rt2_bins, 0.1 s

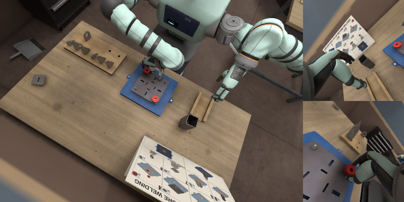R 427 -20 64, 0 0 -100, -12 -99 0, 16, tips 13 21 104, 13 61 106, 5 37 59. L 449 276 242, 0 0 -100, -99 -13 0, 68, tips 13 1 104, 17 -79 105, 3 -80 105. Base. Camera 771 111 690, -32 -5 -95, -49 87 12

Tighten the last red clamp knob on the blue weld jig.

0 128 128 128 128 128 128 192 128 126 128 127 131 128 128 128 128 128 128 128 128 128 128 40 128 128 128 128 128 128 128 128 128 128 128 128
